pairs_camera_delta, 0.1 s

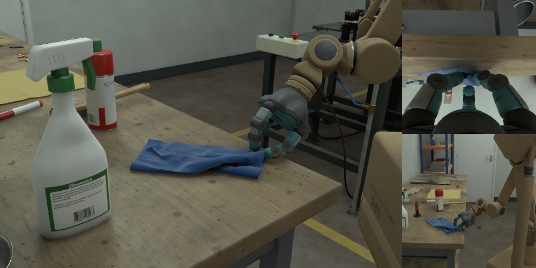R 119 20 833, -58 81 -12, 28 6 -96, 21, tips 0 -22 119, 18 10 119, -17 10 119. Camera 1273, 2 -92 -39

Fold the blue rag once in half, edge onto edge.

grip=+14 thumb thumb_x=+0 thumb_y=-5 thumb_z=+1 index index_x=+6 index_y=+3 index_z=+0 middle middle_x=-7 middle_y=+4 middle_z=+1
